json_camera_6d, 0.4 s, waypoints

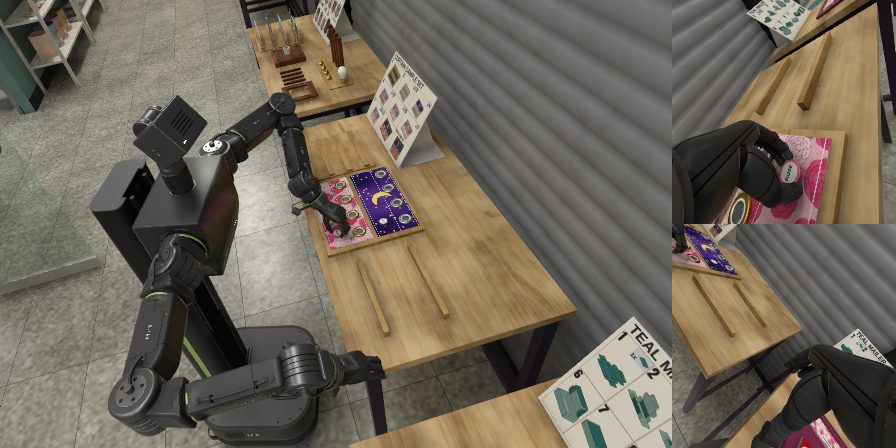R 37 317 916, 13 70 70, 84 -45 30, 81, tips 13 -10 103, 18 89 104, 3 89 105, -11 90 102, -24 88 86. L 5 28 1467, 16 71 69, -90 -19 40, 27, tips 12 -17 104, 20 -56 105, 6 -57 105, -9 -34 52, -18 -33 47. Base. Camera 1065, -13 -71 -70
{"right": {"position": [0.037, 0.317, 0.916], "rotation": [-0.528, -0.548, 0.649, 0.839, -0.452, 0.302], "gripper": 0.081, "thumb": [0.013, -0.010, 0.103], "index": [0.018, 0.089, 0.104], "middle": [0.003, 0.089, 0.105], "ring": [-0.011, 0.090, 0.102], "little": [-0.024, 0.088, 0.086]}, "left": {"position": [0.005, 0.028, 1.467], "rotation": [-0.417, 0.679, -0.605, -0.895, -0.193, 0.401], "gripper": 0.027, "thumb": [0.012, -0.017, 0.104], "index": [0.020, -0.056, 0.105], "middle": [0.006, -0.057, 0.105], "ring": [-0.009, -0.034, 0.052], "little": [-0.018, -0.033, 0.047]}, "base": [0.000, 0.000, 0.000]}

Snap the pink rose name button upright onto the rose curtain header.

{"right": {"position": [0.037, 0.318, 0.916], "rotation": [-0.528, -0.547, 0.649, 0.839, -0.453, 0.302], "gripper": 0.081, "thumb": [0.013, -0.010, 0.103], "index": [0.018, 0.089, 0.104], "middle": [0.003, 0.089, 0.105], "ring": [-0.011, 0.090, 0.102], "little": [-0.024, 0.088, 0.086]}, "left": {"position": [0.005, 0.030, 1.469], "rotation": [-0.417, 0.678, -0.605, -0.896, -0.193, 0.401], "gripper": 0.012, "thumb": [0.012, -0.022, 0.103], "index": [0.019, -0.053, 0.105], "middle": [0.005, -0.054, 0.104], "ring": [-0.009, -0.034, 0.052], "little": [-0.018, -0.033, 0.048]}, "base": [0.000, 0.000, 0.000]}
